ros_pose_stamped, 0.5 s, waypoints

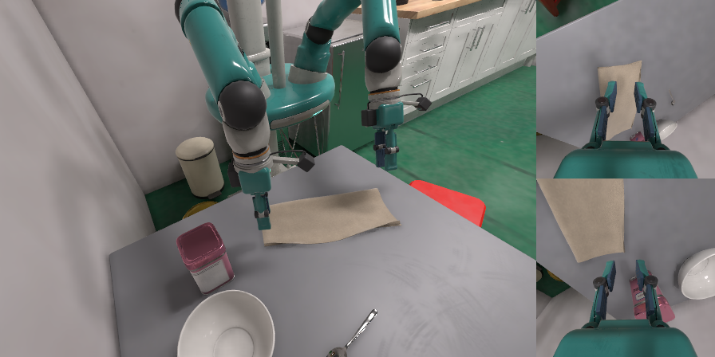R 606 -393 834, 8 -2 -100, 87 -48 7, 33. L 641 -78 843, 39 -17 -91, 83 -35 42, 29. Camera 935 -531 1229, -69 33 -64, 51 85 -10
right_pose: {position: {x: 0.6058, y: -0.3925, z: 0.8344}, orientation: {x: 0.860, y: 0.508, z: 0.029, w: 0.027}}
right_gripper: {position: 0.0331}
left_pose: {position: {x: 0.6413, y: -0.0781, z: 0.8427}, orientation: {x: 0.814, y: 0.539, z: 0.118, w: 0.182}}
left_gripper: {position: 0.0290}

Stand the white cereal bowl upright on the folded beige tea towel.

right_pose: {position: {x: 0.6767, y: -0.4345, z: 0.8492}, orientation: {x: 0.932, y: 0.304, z: 0.143, w: 0.140}}
right_gripper: {position: 0.0396}
left_pose: {position: {x: 0.5296, y: 0.0038, z: 0.8793}, orientation: {x: 0.832, y: 0.550, z: 0.038, w: 0.060}}
